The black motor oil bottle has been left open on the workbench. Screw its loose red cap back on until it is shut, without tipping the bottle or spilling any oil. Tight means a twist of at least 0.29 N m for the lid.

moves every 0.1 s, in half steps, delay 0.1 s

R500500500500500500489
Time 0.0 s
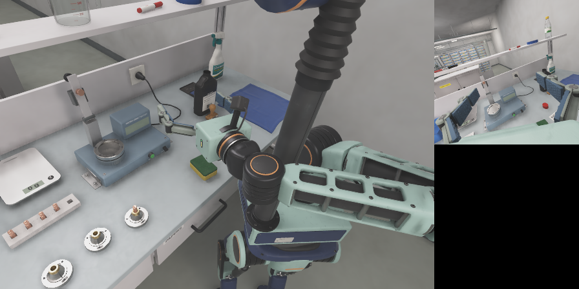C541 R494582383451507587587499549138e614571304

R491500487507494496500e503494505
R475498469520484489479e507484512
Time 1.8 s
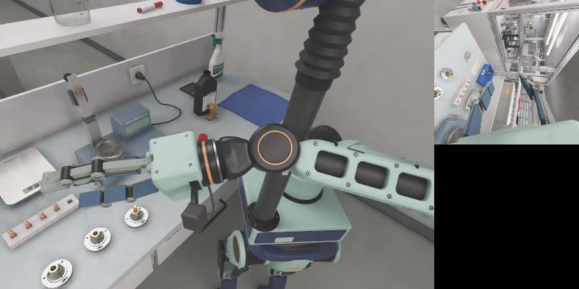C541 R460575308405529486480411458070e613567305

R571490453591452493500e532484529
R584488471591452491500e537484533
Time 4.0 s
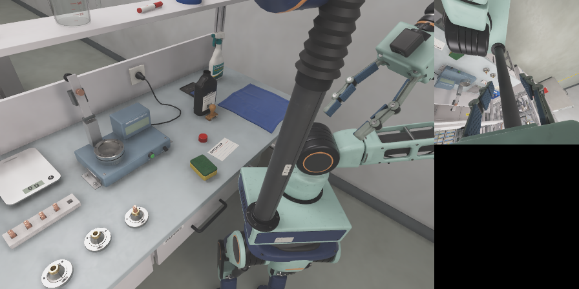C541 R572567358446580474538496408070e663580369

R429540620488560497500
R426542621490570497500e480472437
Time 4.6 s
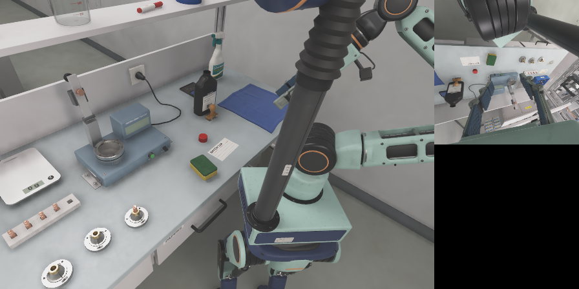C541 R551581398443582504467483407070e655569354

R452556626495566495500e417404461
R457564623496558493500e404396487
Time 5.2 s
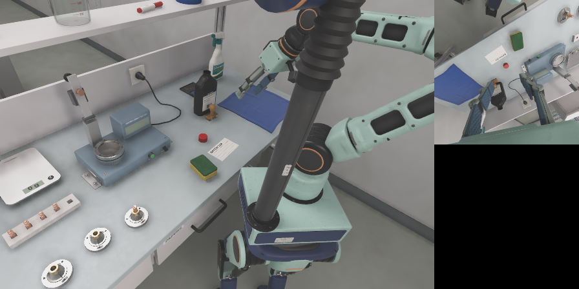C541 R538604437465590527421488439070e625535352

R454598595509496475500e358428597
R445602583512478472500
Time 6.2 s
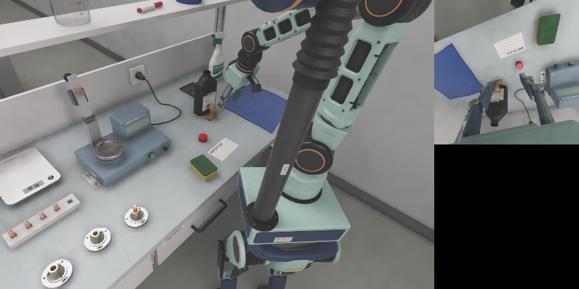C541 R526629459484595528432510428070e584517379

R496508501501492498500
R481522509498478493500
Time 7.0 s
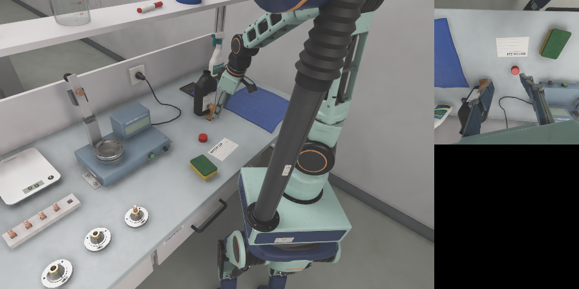C541 R519639462484597518463512408070e566518387

R478532506498466493500e460512533
R480532507498468493500e466514534
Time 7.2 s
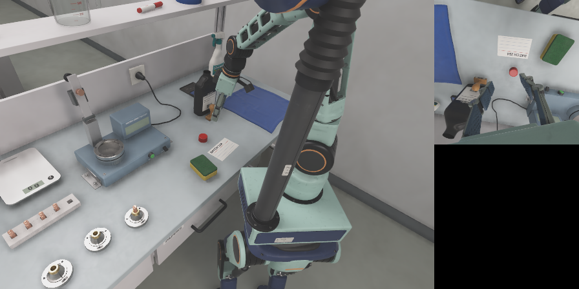C541 R516643463486598515476511404070e560519391

R480532507498466491500
R478534505496466491500
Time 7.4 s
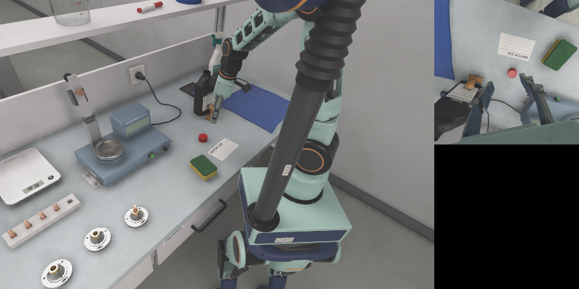C541 R514646464487598512489510401070e556521394

R481534503496466491500
R481534503498466493500
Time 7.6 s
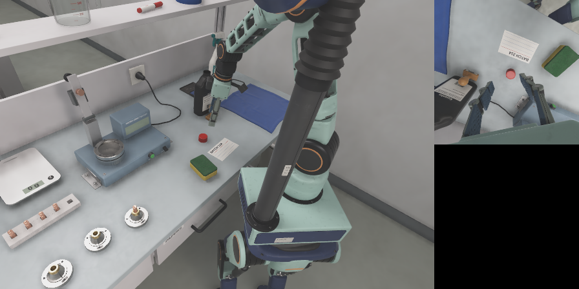C541 R512650464489599508502509400070e552523398

R481536503498468493500
R481536501496468491500
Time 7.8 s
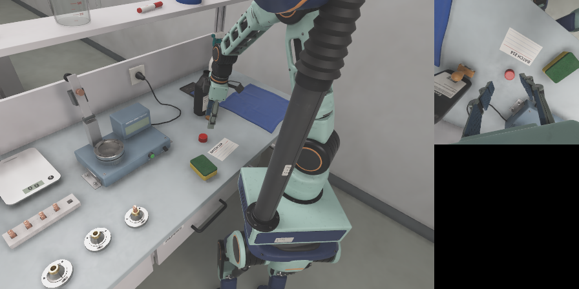C541 R510654465491599506515507401070e548525401

R484536500496466491500
R484536498498466493500
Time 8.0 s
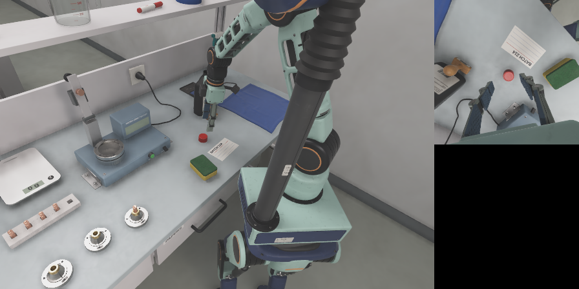C541 R508658465494600503528505404070e544528405

R486534498498468493500
R486532498498470491500
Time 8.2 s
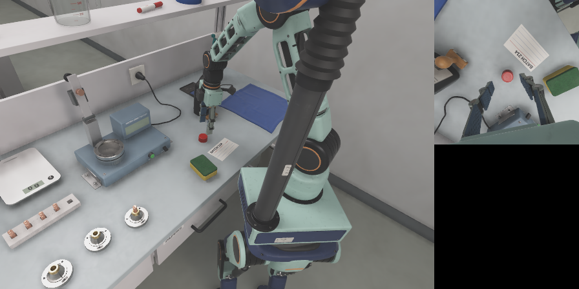C541 R506662465496600501541503409070e541530408

R490522497499480496500
R495510497501492498500
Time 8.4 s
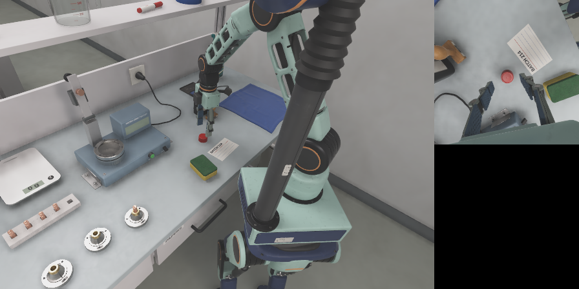C541 R504665464499600500550500413070e538533410

R501502498500498500500
hold
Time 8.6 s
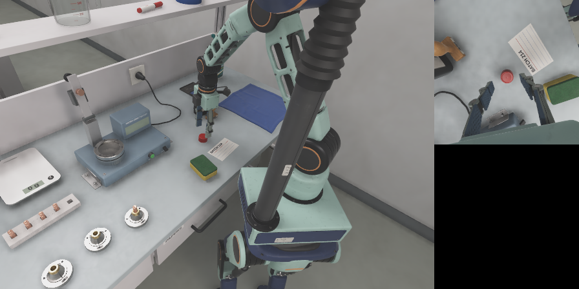C541 R504666464500600500552500414070e537533411

hold
R502508501
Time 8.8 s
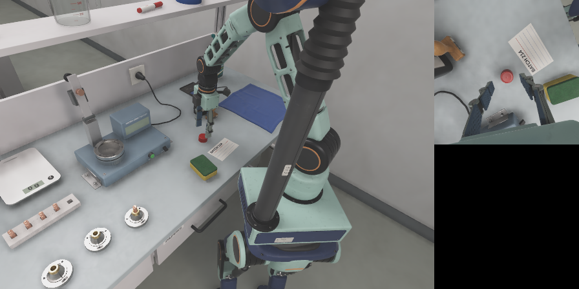C541 R504666464500600500552500414070e537533411

R502522501
R502536501
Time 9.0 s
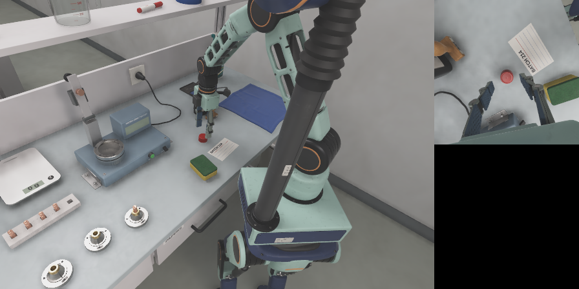C541 R504667464499600500552500414070e537534411

R501542498
R501538498e478518513
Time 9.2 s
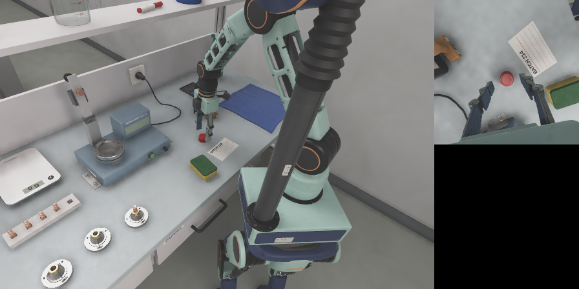C541 R505671464500600500552500414070e536535413

R500526500e484514506
R499514502e493508504
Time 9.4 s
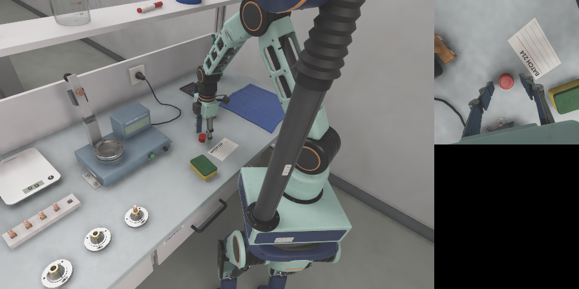C541 R505675464500600500552500414070e534537415

Re498502501
hold
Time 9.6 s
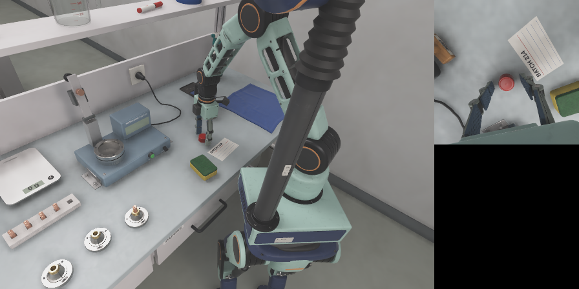C541 R505676464500600500552500414070e533538415

R500500500501500498460
R500500500501500498460
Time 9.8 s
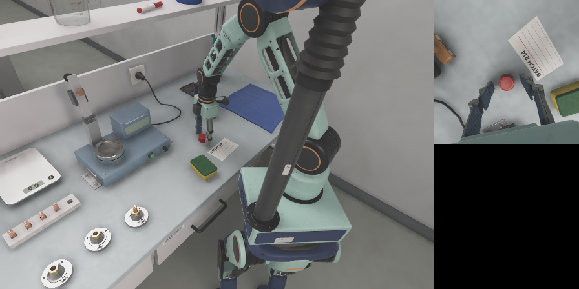C541 R505676464500600500552500414070e532538415

R501500498500500500460
R501500498500500500460
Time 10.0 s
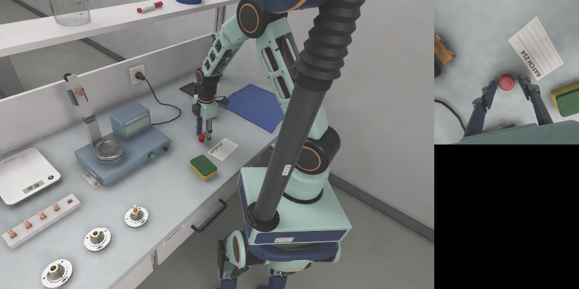C541 R504676464500600500552500414053e532538415

R500500500500500500460
R499500502500500500490
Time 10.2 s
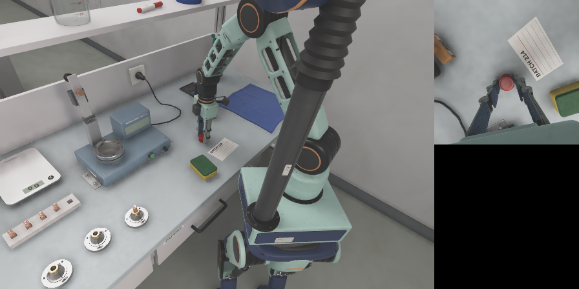C541 R505676464500600500552500414039e532538415

R500500500500500500490
R500500500500500500490
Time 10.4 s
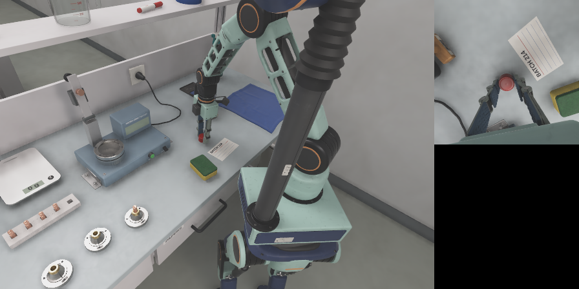C541 R505676464500600500552500414038e532538415

hold
hold
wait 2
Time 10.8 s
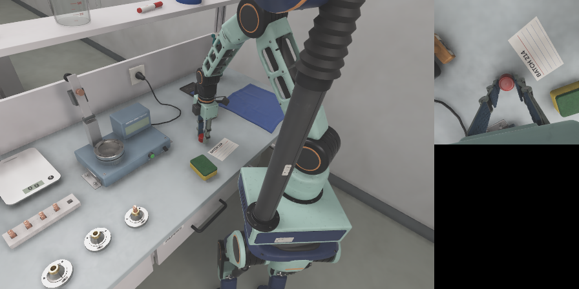C541 R505676464500600500552500414038e532538415

R500478500500492500500
R500452500500484500500
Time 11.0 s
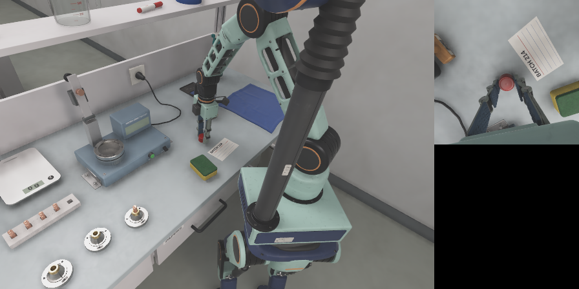C541 R505676464500600500552500415038e532538415

R501424504500474500500
R500408508498466499500
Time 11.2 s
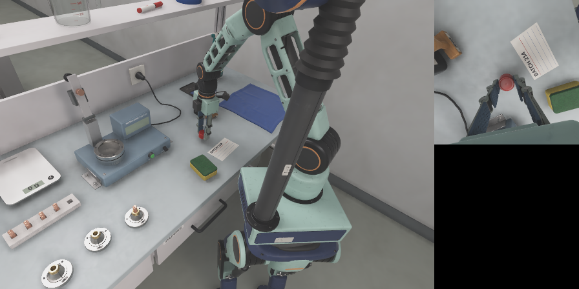C541 R505669464500600500559500419038e535536413

R500400515498464499500
R501400521500464500500
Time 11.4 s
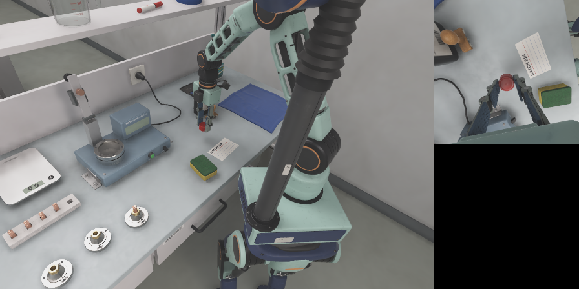C541 R504658465500600500569500428038e540532410

R501404527501462498500
R498406537501462498500
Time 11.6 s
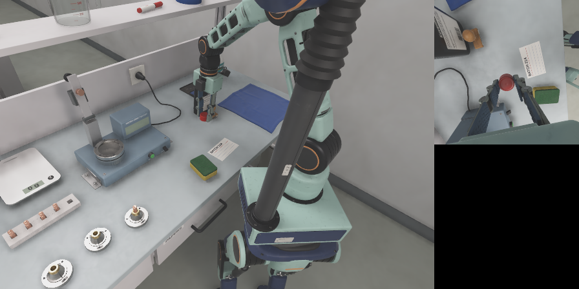C541 R505647468499600500579501438038e545528408

R498410547498464499500
R499416558498462499500e503504513
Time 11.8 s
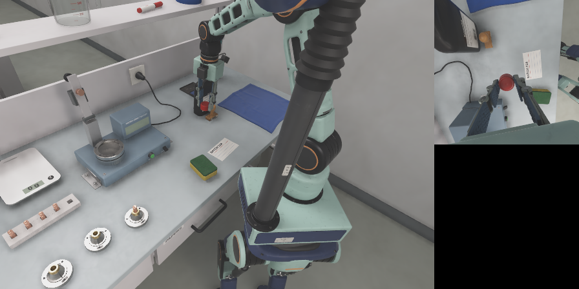C541 R504637472500600500587500450038e548527407

R500428570500462500500
R498440578501464498500
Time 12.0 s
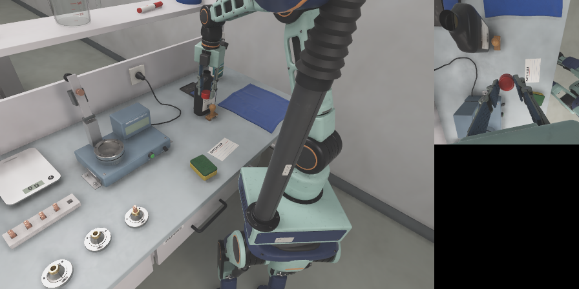C541 R504628479500600500593500463038e549527409

R497452590501464498500
R497468596500462500500
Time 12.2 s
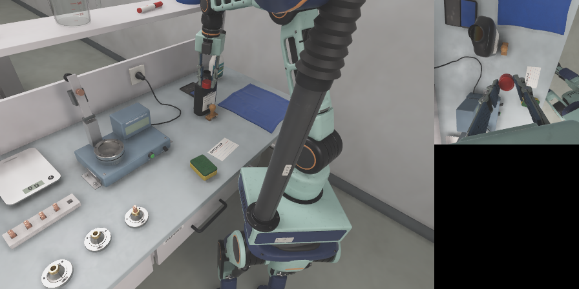C541 R504621488500600499597500477038e548529413

R498482601502462501500
R499492599502466501500
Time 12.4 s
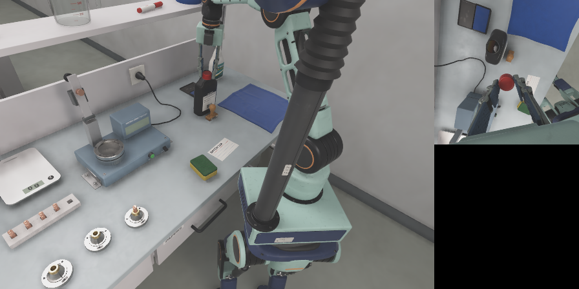C541 R504618498500600499600500491038e546534421

R497502582502472501500
R497508559502478501500
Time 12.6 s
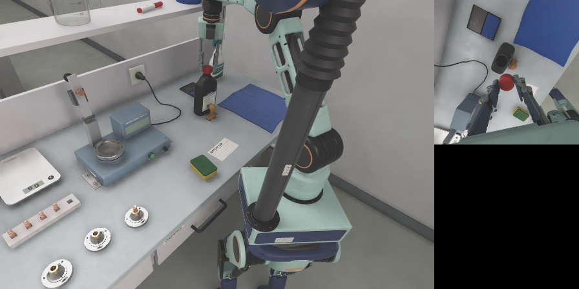C541 R504617509500600499600500503038e544541429

R499504535502486501500
R499502518
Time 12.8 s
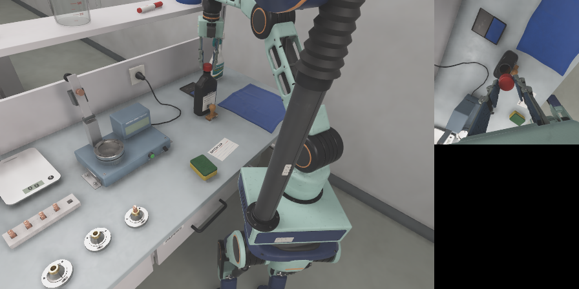C541 R504618514500600499599500511038e543546435

hold
hold
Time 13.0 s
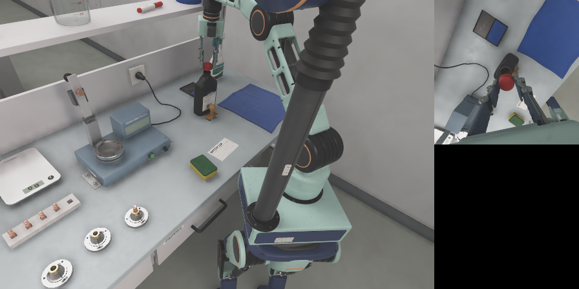C541 R504618516500600500599500512038e543548437

hold
R500500506500498500500
R500502515
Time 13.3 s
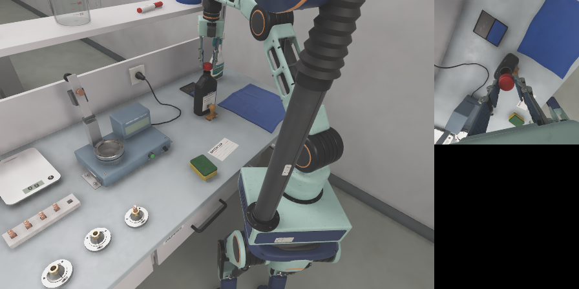C541 R504618516500600500599500512038e543548437

R500504516
R500504515
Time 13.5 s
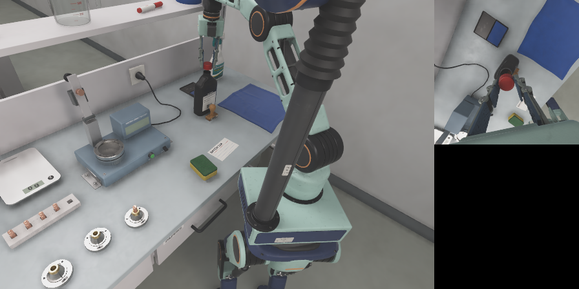C541 R504618517500600500599500513038e543550438

R500504508
R500504506
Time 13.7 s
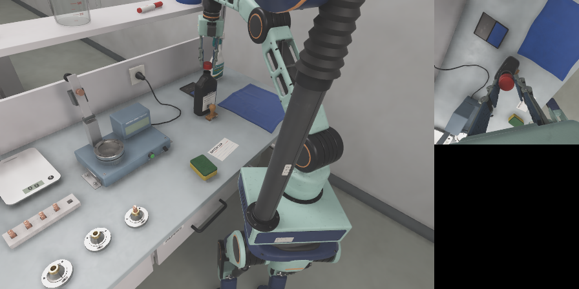C541 R504619519500600500599500513038e542551440

R499504504
R499506502
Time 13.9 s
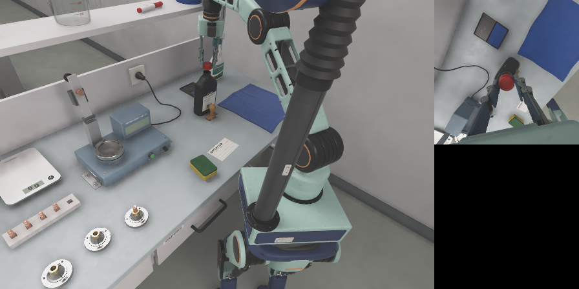C541 R504619519500600500599500513038e542552440

R500508500
R500510500
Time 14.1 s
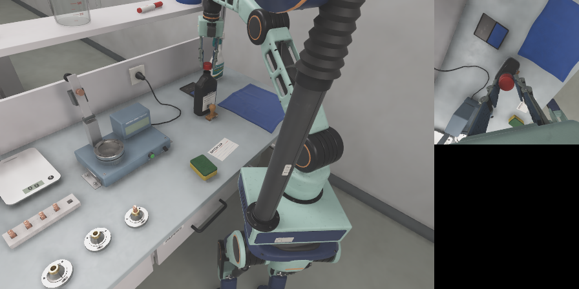C541 R504620520500600500599500513038e542552441

R500506500
hold
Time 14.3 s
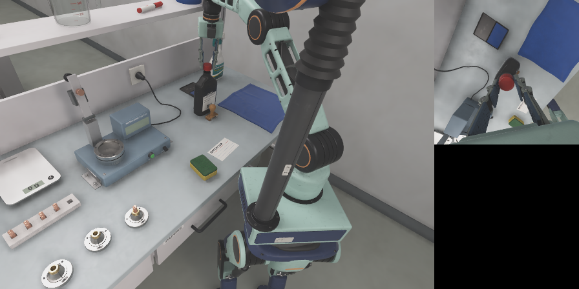C541 R504621520500600500599500513038e542552440

hold
R500500500
R501494498
hold
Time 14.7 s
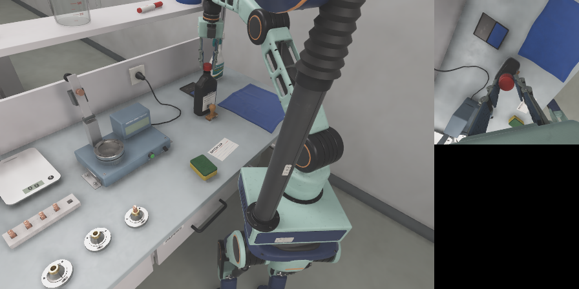C541 R504621520500600500599500513038e542552440

R501498498
R500506500
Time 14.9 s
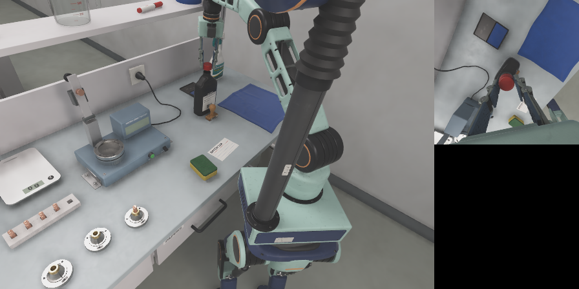C541 R504620519500600500599500513038e542552440

R500508500
R500506500
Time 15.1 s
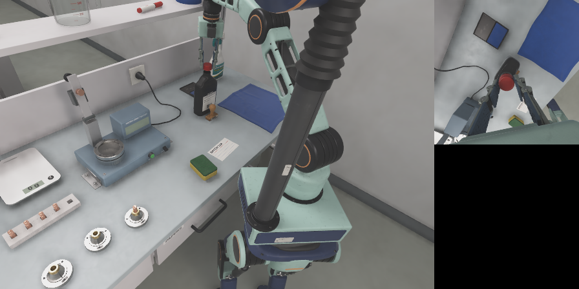C541 R504621519500600500599500513038e542552440

hold
hold
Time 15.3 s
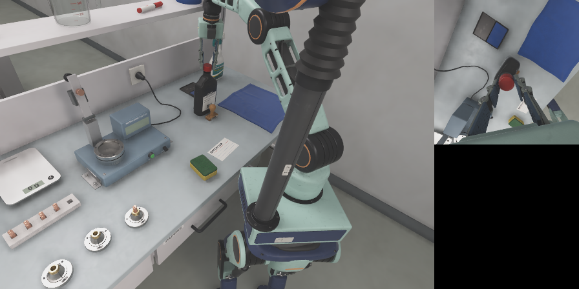C541 R504621519500600500599500513038e542552440

R500506500
R500514500
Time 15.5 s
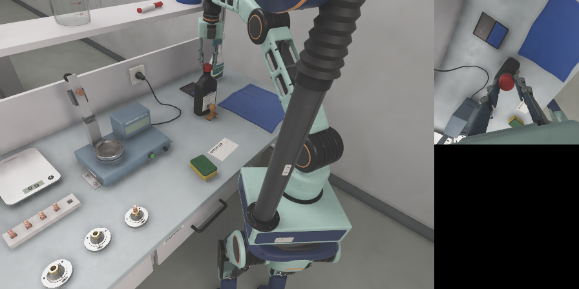C541 R504621519500600500599500513038e542552440

R500516500
R500512500
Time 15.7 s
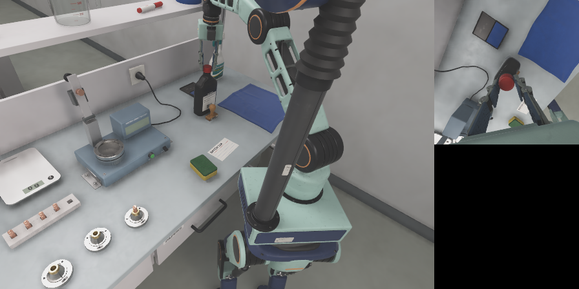C541 R504623519500600500599500513038e542552440

R500506500
hold
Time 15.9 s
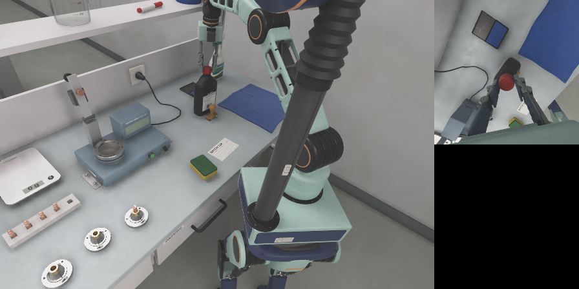C541 R504624519500600500599500513038e542552440

hold
R502500501500504500500
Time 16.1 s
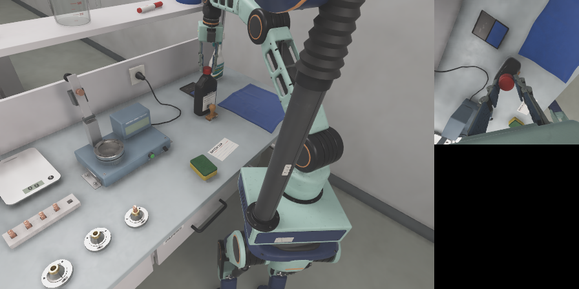C541 R504625519500600500599500513038e542552440

R500504500500524500500
R500510500500548500500
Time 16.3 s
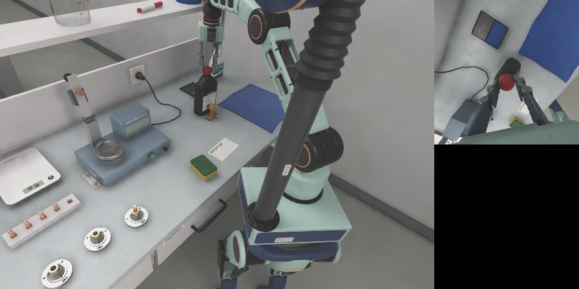C541 R504625519499600499600501509038e543552440

R498516499501568498500
R498522499501584498500
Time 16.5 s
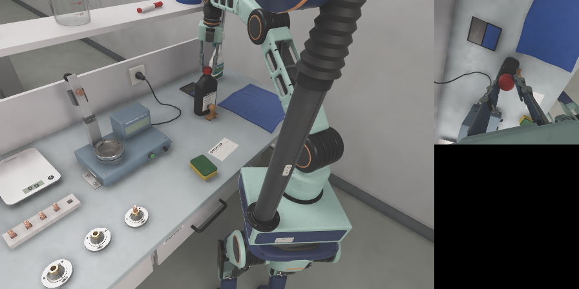C541 R504625519499600500599501488038e542552440

R498528499500592500500
R498530499498592499500
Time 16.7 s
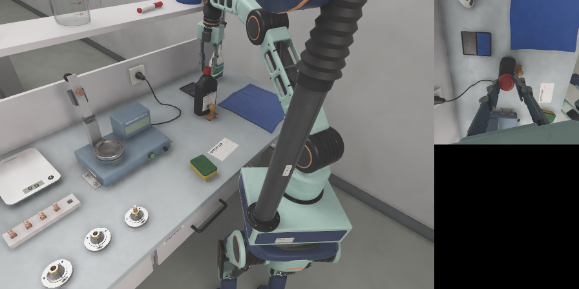C541 R504625519500600501590501456038e541552440

R498534499498592499500
R498534499498594501500
